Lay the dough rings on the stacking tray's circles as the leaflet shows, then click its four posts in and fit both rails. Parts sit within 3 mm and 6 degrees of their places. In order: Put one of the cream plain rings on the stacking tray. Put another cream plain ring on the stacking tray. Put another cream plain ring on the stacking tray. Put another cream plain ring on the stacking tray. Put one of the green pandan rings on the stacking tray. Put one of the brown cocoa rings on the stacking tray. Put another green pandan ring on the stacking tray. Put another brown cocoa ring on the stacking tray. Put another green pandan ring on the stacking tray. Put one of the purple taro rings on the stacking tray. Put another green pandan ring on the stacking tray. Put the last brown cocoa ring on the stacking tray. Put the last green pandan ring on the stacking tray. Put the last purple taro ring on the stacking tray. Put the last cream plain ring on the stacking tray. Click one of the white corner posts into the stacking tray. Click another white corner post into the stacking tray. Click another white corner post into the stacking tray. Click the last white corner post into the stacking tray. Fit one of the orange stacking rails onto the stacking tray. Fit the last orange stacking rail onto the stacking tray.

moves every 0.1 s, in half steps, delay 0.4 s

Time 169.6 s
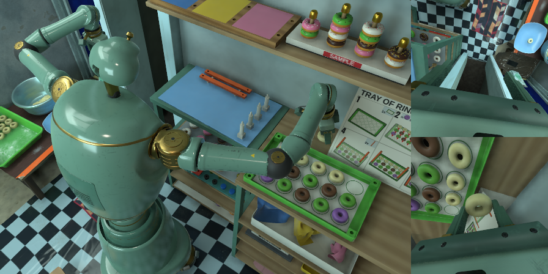C551 R604746443528596499505500600052e542706390 L370737564500600500416501555110e308701529

R557530419499492497500
R545550439501494498500
R531570459498496499500
R518586477
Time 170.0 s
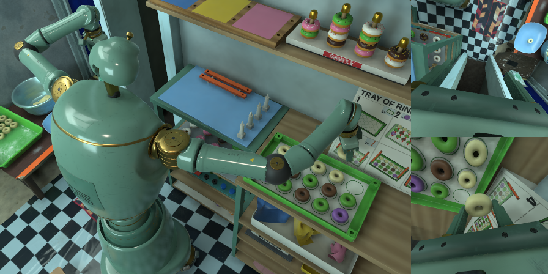C551 R617748424527596501498500600052e541706388 L370737564500600500416500555110e308701529

R506590492
R500570500501500498500
R496542503
R497518501
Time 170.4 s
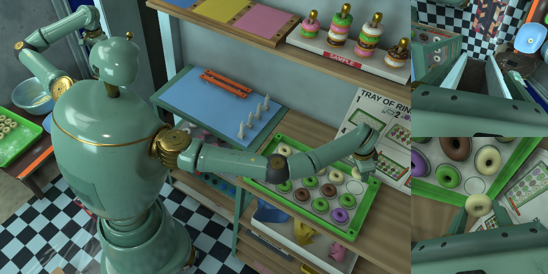C551 R626758412527596501494500600052e542709390 L370737564500600500416500555110e308701529

hold
hold
hold
R499504502
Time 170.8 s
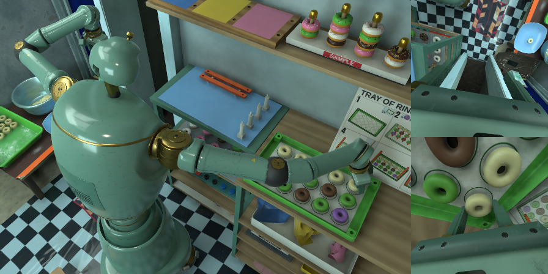C551 R627773411528596501494501600052e542714390 L370737564500600500416500555110e308701529

R502510501500500500514
R502508501500500500512
hold
R500498500
R500494500
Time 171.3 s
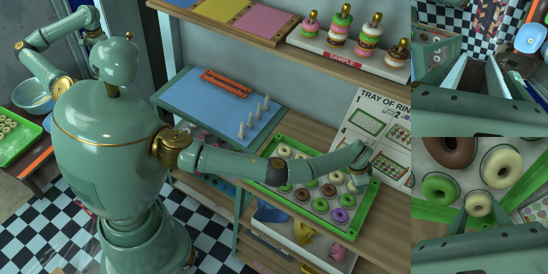C551 R627775412528596501494500600052e542714391 L370737564500600500416500555110e308701529

R500480500
R497462501e499480493
R488438507
R476420517501498503476
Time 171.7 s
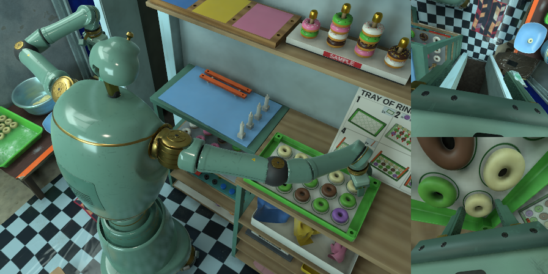C551 R627775412528596501494500600064e542714392 L370737564500600500416500555110e308701529

R457426535500498504500
R440440551499500506500
R427460558498500508500
R419476561500498509500
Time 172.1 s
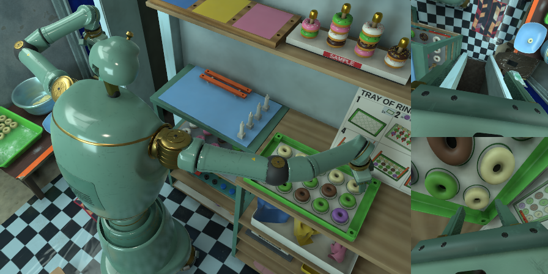C551 R625765413528596501494500600063e541710388 L370737564500600500416500555110e308700529

R415488566500498509500
R419494567500498509500
R418498569499498511500
R418500569499500511500
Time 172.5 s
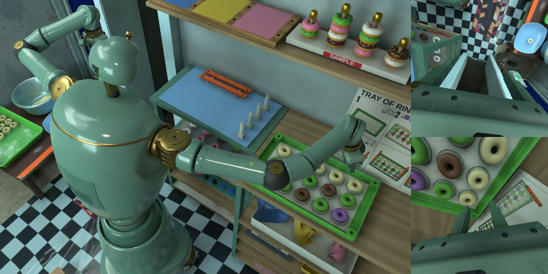C551 R614754422525597501493501600040e540708383 L370737564500600500416500555110e308700529

R417500566500500509500
R417500566500498509500
R419500567499498511500e508496529
R420500568499498511500e511492537
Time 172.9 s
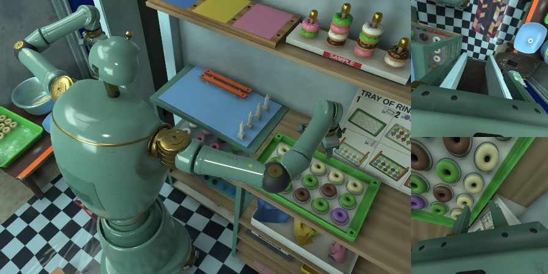C551 R594752439519598501492501600040e539707383 L370737564500600500416500555110e308700529

R419500567500498509500
R419502565498498508500
R420500564498498508500
R415502566500498509500
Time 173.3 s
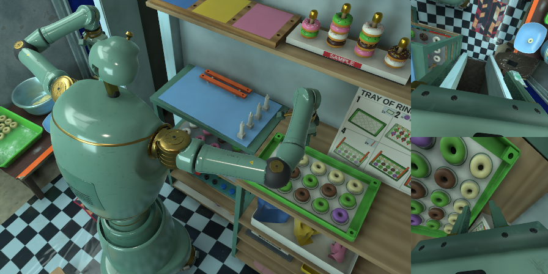C551 R577752453513599501491500600040e541707388 L370737564500600500416500555110e308700529

R415502566500500509500
R416500564500500509500
R419498563500498509500
R427498560500498509500
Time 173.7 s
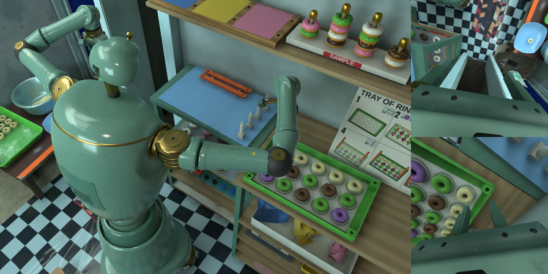C551 R559752467508600500490501599040e543706398 L370737564500600500416500555110e308701529

R442500547499498506500
R460500532
R479500516501500503500
hold
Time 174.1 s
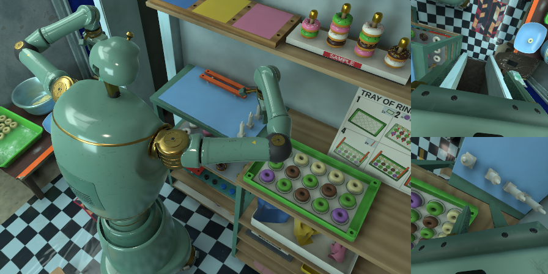C551 R541753481501600499489501599040e544705412 L370737564500600500416500555110e308701529

R498498499
hold
R500502500
R500518500
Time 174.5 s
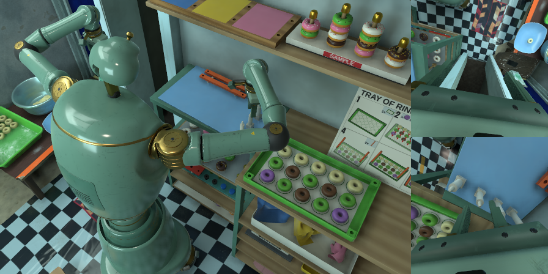C551 R534753487499600499489501599040e543704417 L370737564500600500416500555110e308701529

R501536498
R499554497
R498562499
R498550499
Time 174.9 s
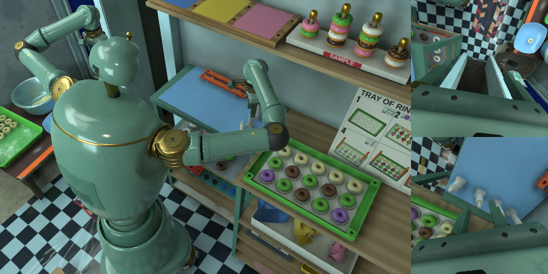C551 R534753488499600499489501599040e544705417 L370737564500600500416500555110e308701529

R500528500
R500512500
hold
hold
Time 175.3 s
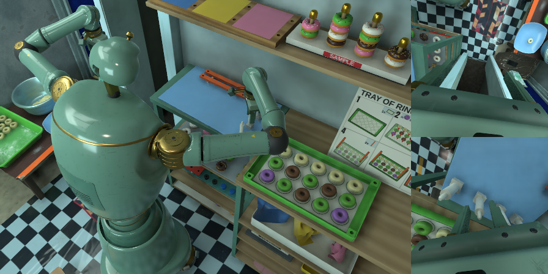C551 R534764487499600499488501599040e544710417 L370737564500600500416500555110e308701529

R501498498500500500470
hold
hold
R498498499
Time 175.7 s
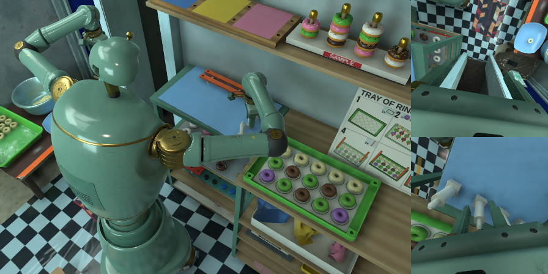C551 R534768488499600499488501599040e543712417 L370737564500600500416500555110e308701529

R498496499
R498488499
R500478500
R500466500
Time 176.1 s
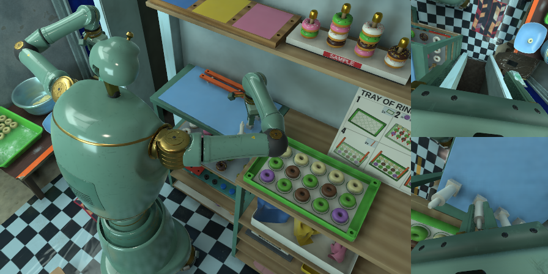C551 R534768487499600499488501599017e544712416 L370737564500600500416500555110e308701529

R498456499
R498456499
R500466500
R500480500
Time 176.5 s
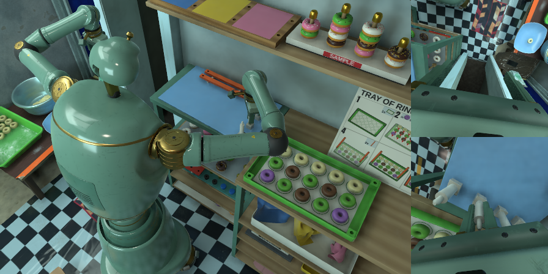C551 R534763488499600499488501599017e544709417 L370737564500600500416500555110e308701529

hold
hold
R501500498
hold
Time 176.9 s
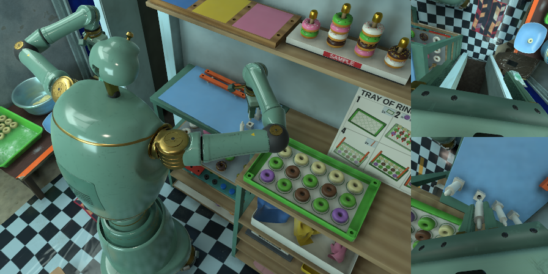C551 R534756488499600499488501599017e544706417 L370737564500600500416500555110e308701529

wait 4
R510500478
R524500459
R541498433
R553498414500498500500
R554500406
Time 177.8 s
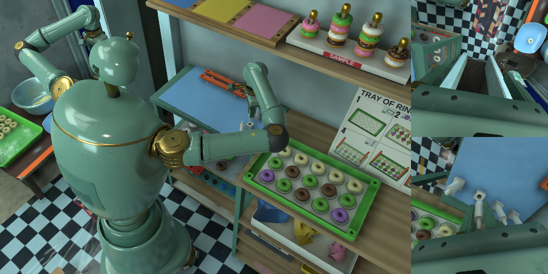C551 R534756487499600499488501599017e544706417 L370737564500600500416500555110e308701529

R552500405
R555500404
R559500406
R559500406
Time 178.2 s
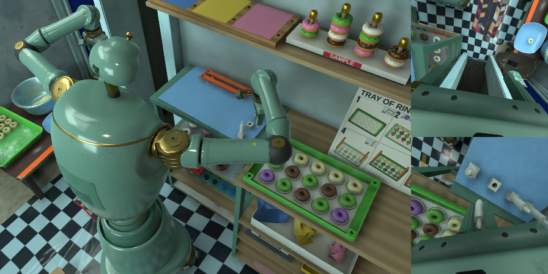C551 R542756474499600500488500599017e544707403 L370737564501600500416501555110e308701529

R559500406
R557500405498498499500
R558500404
R557500405
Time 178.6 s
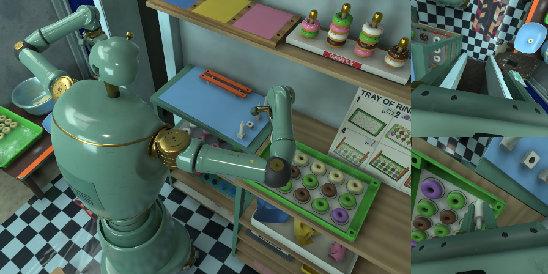C551 R556756451499600500487500599017e538707380 L370737564501600500416501555110e308701529

R554500406500500500500
R554498406
R557496405
R558496408
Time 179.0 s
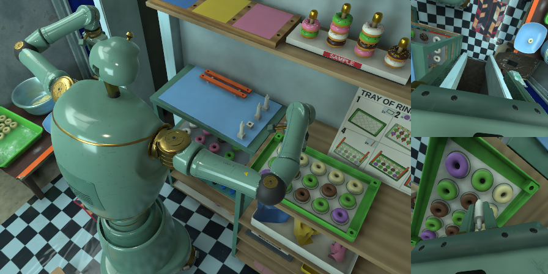C551 R569757430498600499486501599017e532707368 L370737564501600500416501555110e308701529

R558496408
R558498408499498497500
R557502405
R557504405
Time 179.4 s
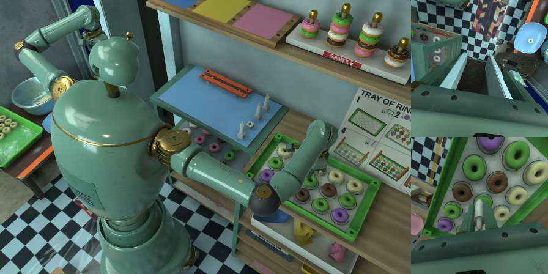C551 R581756410498600500486500599017e528706362 L370737564501600500416501555110e308701529

R558502408498500499500
R560504409
R559506411
R547510430
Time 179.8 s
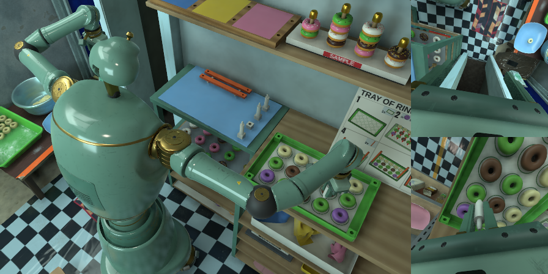C551 R593756389498600500485500599017e528706362 L370737564501600500416500555110e308701529

R530510452
R514506476
hold
R502498501498498499500
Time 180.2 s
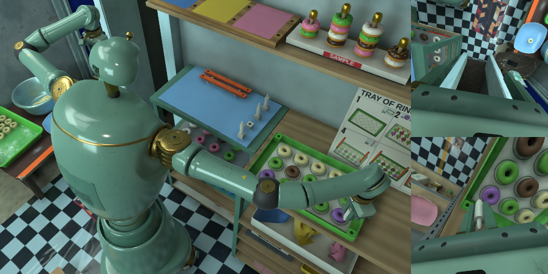C551 R606758370498600501485499599017e536707374 L370737564500600500416500555110e308701529

R502498501
hold
hold
R499510502
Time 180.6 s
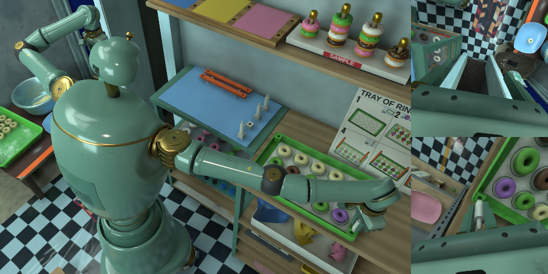C551 R608759365499600499485501599017e538707379 L370737564500600500416500555110e308701529

R497518501
R497520501
R500516500
R500516500
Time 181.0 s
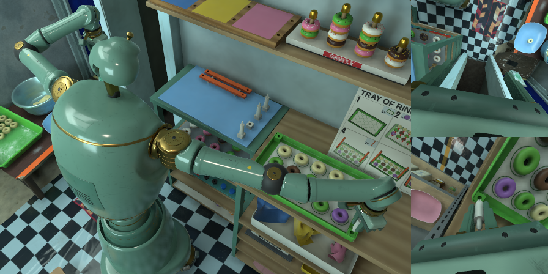C551 R609759365499600499484501599017e538707379 L370737564500600500416500555110e308701529

R500516500
R498518499
R498522499
R498520499
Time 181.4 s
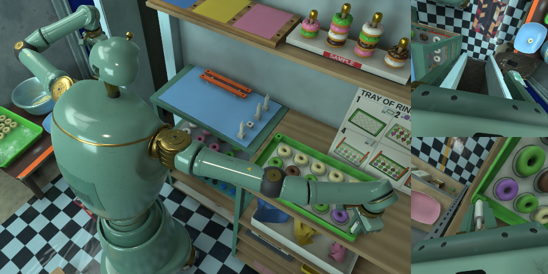C551 R608764365499600499484501599017e538708378 L370737564500600500416500555110e308701529

R498514499
R498514499
hold
R500514500
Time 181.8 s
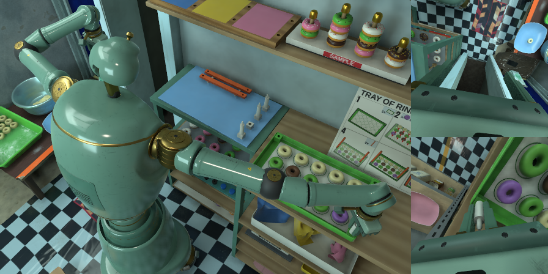C551 R608768365499600499485501599017e538709378 L370737564500600500416500555110e308701529

hold
R500512500
R500508500
R501502498
R501498498
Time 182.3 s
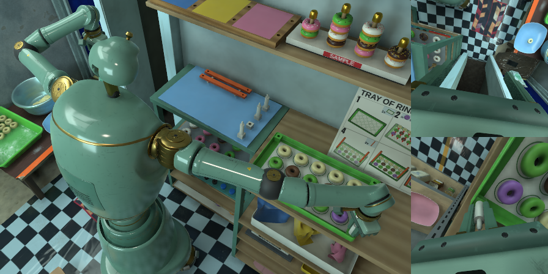C551 R608768365499600499485501599017e537709377 L370737564501600500416501555110e308701529

R500494500
R500492500
R498492499
hold
hold
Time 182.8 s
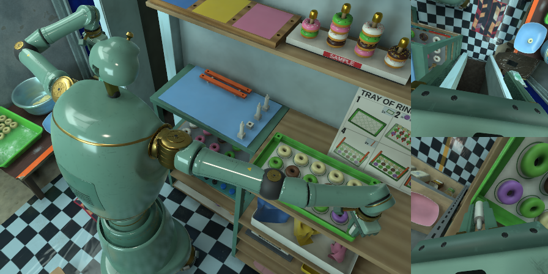C551 R608768365499600499484501599017e537709377 L370737564500600500416500555110e308701529

R498498499
R498502499500500500517
R498502499
hold
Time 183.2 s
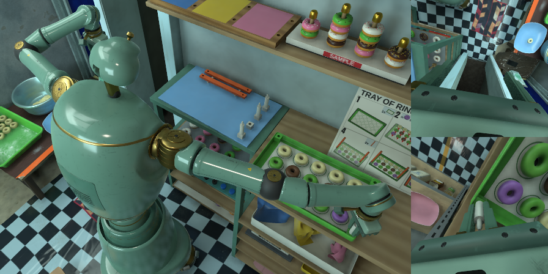C551 R608768365499600499484501599017e537709377 L370737564500600500416500555110e308701529

hold
R500496500
R498478499
R498458499
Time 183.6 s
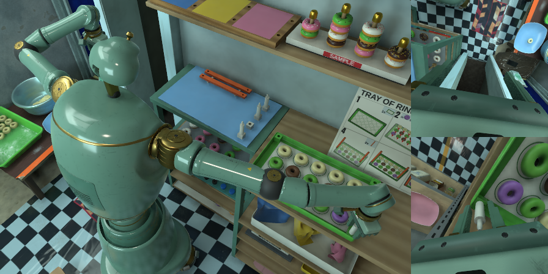C551 R608768365499600499484501599034e537709377 L370737564500600500416500555110e308701529

R497430501
R494412504500502500506
R479422512
R459444520
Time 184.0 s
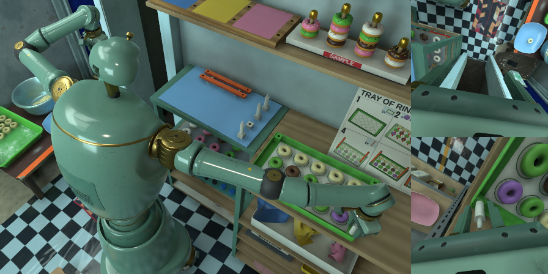C551 R608765365499600499484501599034e537708377 L370737564500600500416500555110e308701529

R437468529
R419488539e442500414
R408498544
R403502549
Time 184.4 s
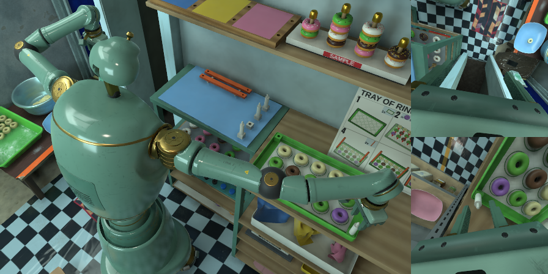C551 R605749367499600499485501599040e533705369 L370737564500600500416500555110e308701529

R400502550
R402500551e449492458
R403498553503502504500e458492468
R407498555e467488477
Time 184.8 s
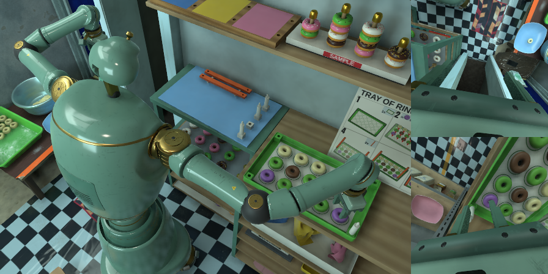C551 R588746375500600498485502599040e520704352 L370737564500600500416500555110e308700529

R412500562e477486484
R417502566e488490492
R423502572e503488504
R430502575e514488511
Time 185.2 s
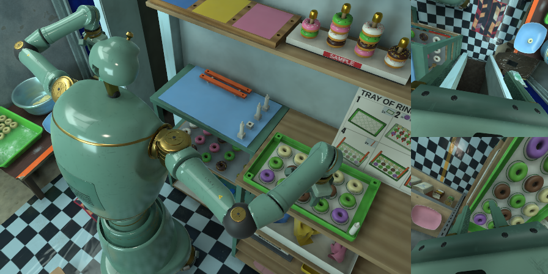C551 R570746385500600498486502599040e512703346 L370737564500600500416500555110e308701529

R436502582501502503500e530492521
R440502587e545498535
R451502592
R462500597
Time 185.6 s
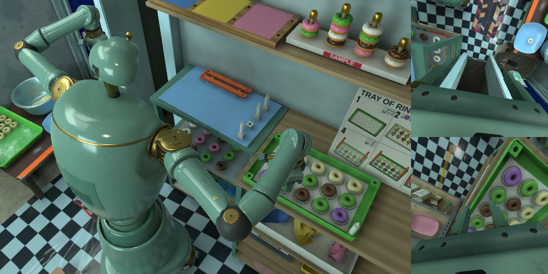C551 R552746399500600499486501599040e509700344 L370737563500600500416500555110e308701529

R469498601
R475498603
R481500604
R481504604502502501500
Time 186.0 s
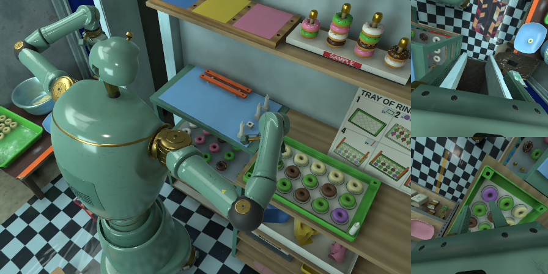C551 R539746420500600498487502599040e522700355 L370737564500600500416500555110e308701529

R480508601
R475512601e536530609
R470518599
R463522595
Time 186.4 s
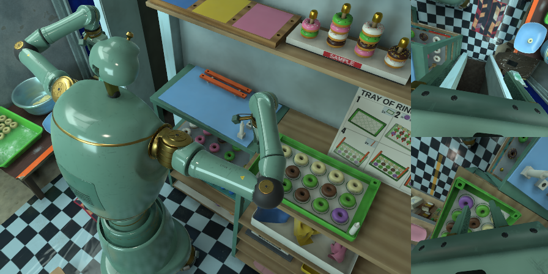C551 R534746443499600498487501599040e537708377 L370737564500600500416500555110e308701529

R465522577e508508580
R473518551
R483510525
hold
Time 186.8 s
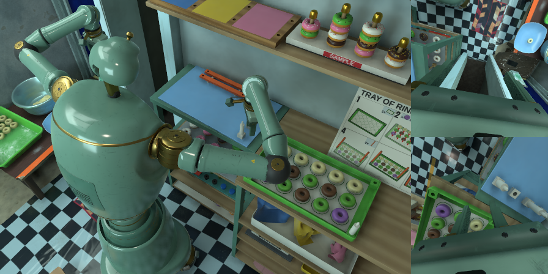C551 R528750465499600498488501599040e543714401 L370737564500600500416500555110e308701529

R500502500
hold
hold
R501510498
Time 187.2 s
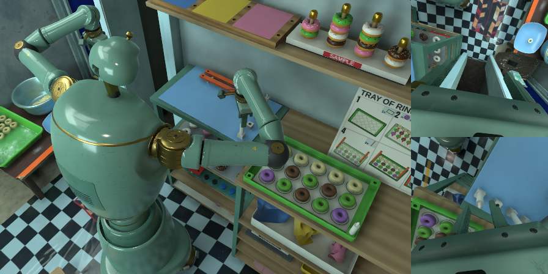C551 R523753475499600499488501599040e544714408 L370737564500600500416500555110e308701529

R504528497
R504548497
R503562499500502500500
R501554498
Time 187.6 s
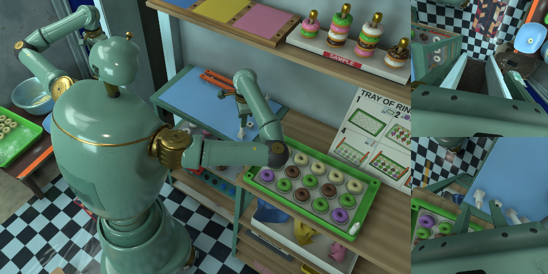C551 R523753475499600499488501599040e544715408 L370737564500600500416500555110e308701529

R501534498
R499514497
hold
R500500500
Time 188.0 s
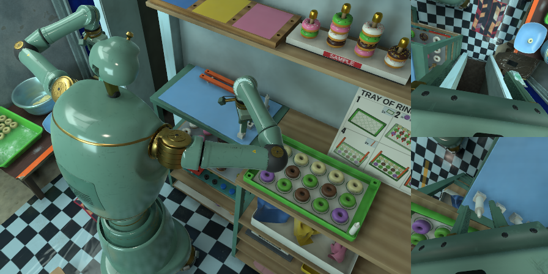C551 R524763474499600499489501599040e543720407 L370737564500600500416500555110e308701529

R500500500500500500469
hold
hold
hold
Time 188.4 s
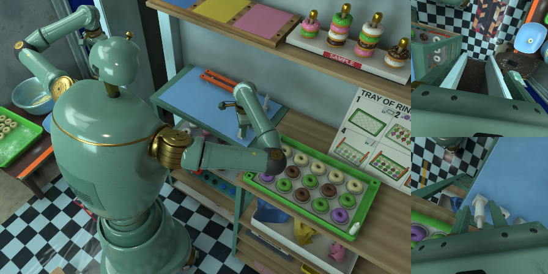C551 R524768474499600499489501599040e543722406 L370737564500600500416500555110e308701529

hold
R501492498
R499482497
R499468497
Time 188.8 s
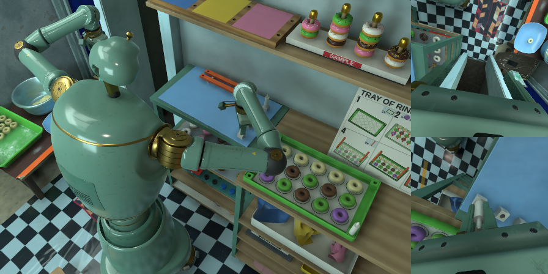C551 R524768474499600499489501599017e543722406 L370737564500600500416500555110e308701529

R500456500
R500456500
R500464500
R500478500
hold
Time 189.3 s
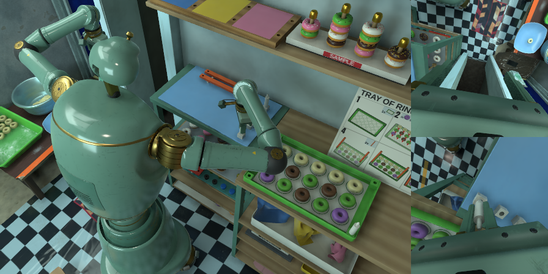C551 R524764474499600499489501599017e543720406 L370737564500600500416500555110e308701529

R500498500
hold
hold
R500500487
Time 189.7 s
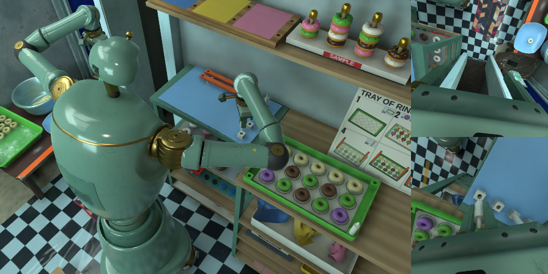C551 R524757474499600499489501599017e543716407 L370737564500600500416500555110e308701529

R500500469e499504470
R504500442500498500500
R509500418
R509498404500498500500
R508500402
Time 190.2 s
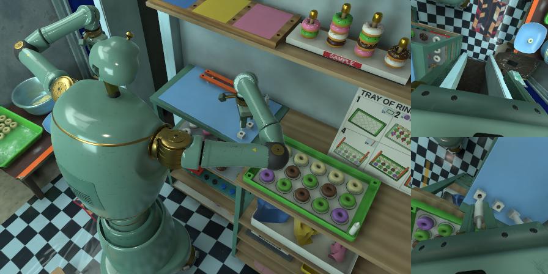C551 R524757473499600499489501599017e543716406 L370737564500600500416500555110e308701529

R506500401499498502500
R505498398499496502500
R506500396
R506506396
